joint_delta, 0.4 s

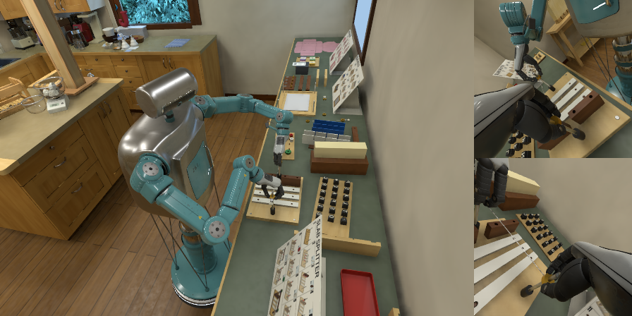R joints 59 17 -68 114 23 -98 66, 450 -9 1002, 2 0 -100, 99 15 2, 17, tips 15 29 125, 21 62 125, 4 61 125. L joints 62 55 -60 99 102 -72 -55, 445 217 1003, 2 0 -100, -1 100 0, 15, tips 17 -29 125, 22 -58 125, 4 -60 125. Torso joints 372. Base. Camera 586 -816 1893, -25 73 -63, 96 25 -9

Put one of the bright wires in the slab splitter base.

R492501494494491510501485t501521493i499487495m501492497 L492497497494496505491485t496478493i498510496m501508497
